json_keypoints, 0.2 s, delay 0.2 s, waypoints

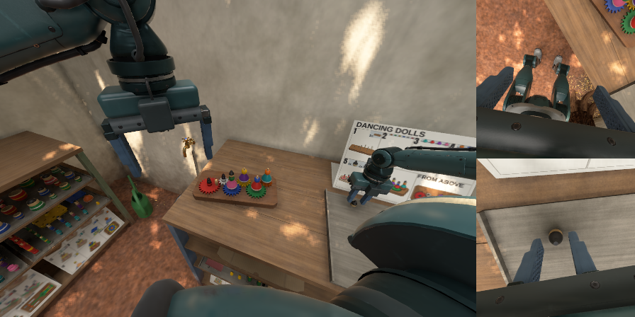R 284 -603 43, 0 0 -100, -60 -80 0, 35. L 352 -14 376, 0 0 -100, 0 -100 0, 110. Base. Camera 109 -33 550, 72 -30 -62, -39 -92 0
{"right": {"points": [283.8, -603.6, 163.3, 300.2, -581.2, 43.3, 267.1, -625.7, 43.3]}, "left": {"points": [352.2, -14.1, 496.5, 352.2, -79.1, 376.5, 352.2, 50.9, 376.5]}, "base": [0.0, 0.0, 0.000]}

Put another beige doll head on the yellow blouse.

{"right": {"points": [285.0, -603.9, 148.3, 301.5, -581.6, 28.3, 268.4, -626.1, 28.3]}, "left": {"points": [352.4, -14.1, 496.6, 352.4, -79.1, 376.6, 352.3, 50.9, 376.6]}, "base": [-0.6, 0.2, 0.000]}
